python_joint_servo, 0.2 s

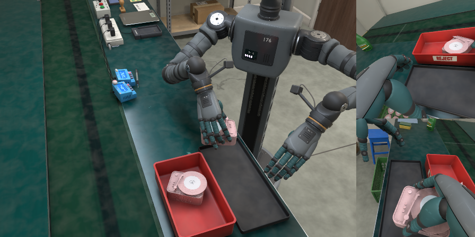R joints 54 24 -36 106 61 -86 42, 459 6 140, -21 42 -88, 92 39 -3, 83, tips 10 0 126, 26 98 127, 2 98 128, -15 130 111, -36 120 89. L joints 88 64 -82 100 -95 50 -147, 525 193 148, 4 -32 -95, -98 17 -10, 96, tips 10 11 123, 21 -116 118, 4 -115 124, -14 -116 119, -28 -114 95. Torso joints 611. Camera 1229 219 867, -67 -34 -66, -45 89 0
right.servo_j([0.937, 0.424, -0.629, 1.845, 1.069, -1.495, 0.727])
right.gripper.move(0.083)
right.move_thumb(0.010, 0.000, 0.126)
right.move_index(0.026, 0.098, 0.127)
right.move_middle(0.002, 0.098, 0.128)
right.move_ring(-0.015, 0.130, 0.111)
right.move_little(-0.036, 0.120, 0.089)
left.servo_j([1.533, 1.119, -1.423, 1.745, -1.661, 0.881, -2.572])
left.gripper.move(0.096)
left.move_thumb(0.010, 0.011, 0.123)
left.move_index(0.021, -0.116, 0.118)
left.move_middle(0.004, -0.115, 0.124)
left.move_ring(-0.014, -0.116, 0.119)
left.move_little(-0.028, -0.114, 0.095)
torso.move(0.611)

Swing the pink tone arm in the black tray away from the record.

right.servo_j([0.944, 0.373, -0.663, 1.784, 1.096, -1.463, 0.630])
right.gripper.move(0.068)
right.move_thumb(0.010, 0.024, 0.127)
right.move_index(0.027, 0.088, 0.129)
right.move_middle(0.001, 0.087, 0.128)
right.move_ring(-0.015, 0.130, 0.110)
right.move_little(-0.036, 0.121, 0.089)
left.move_index(0.021, -0.115, 0.118)
left.move_middle(0.003, -0.115, 0.124)
left.move_ring(-0.014, -0.116, 0.118)
